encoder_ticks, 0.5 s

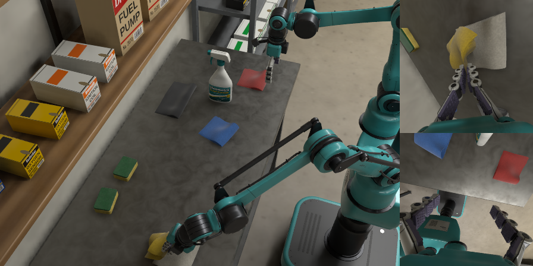R joints -3 9 106 0 90 3, 502 -154 238, 0 0 -100, 0 -100 0, 116. L joints 44 52 115 21 72 -141, 633 641 83, 45 -3 -89, -89 6 -45, 3. Torso joints 150. Camera 274 1207 1399, 25 -61 -75, -94 -35 -2
2017,2151,3257,2048,3071,2079,116,2549,2641,3362,2284,2868,442,3,150

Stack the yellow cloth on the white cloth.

1970,2211,3295,2046,3072,1946,99,2547,2683,3377,2159,2971,472,0,150
